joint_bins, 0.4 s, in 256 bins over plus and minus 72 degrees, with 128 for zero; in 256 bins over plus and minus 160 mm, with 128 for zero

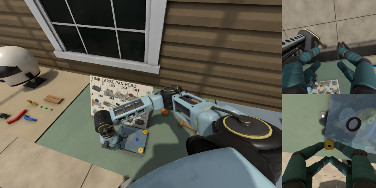R joints 60 20 -89 105 -113 86 29, 331 9 89, -11 6 -99, -56 -83 2, 18, tips 18 -16 130, 19 17 131, -19 7 127, -19 -5 127. L joints 96 120 -68 126 -75 113 44, 236 472 371, 0 0 -100, 82 57 0, 40, tips 19 28 131, 19 -28 131, -19 -28 131, -19 27 131. Torso joints 797. Base. Head -30 48. Camera 121 -39 675, 58 -33 -74, -50 -87 0

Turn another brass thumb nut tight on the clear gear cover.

115 128 139 131 110 133 207 6 128 128 128 128 128 128 128 128 128 128 128 128 128 128 128 128 128 128 128 92 128 128 128 128 128 128 128 128 128 128 128 128 128 128 128 128 128 128
